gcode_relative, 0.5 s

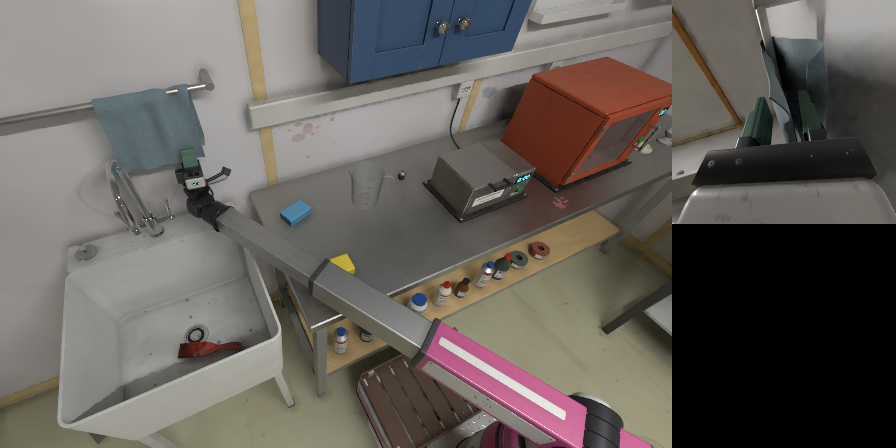R 984 609 1181, 24 -8 97, 97 0 -25, 34. Camera 71 582 1784, 59 -30 -75, -43 -90 3

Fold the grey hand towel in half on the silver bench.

G91 G1 X0.2 Y0.2 Z-0.5 A0.0 B0.0 C0.0 S0.0
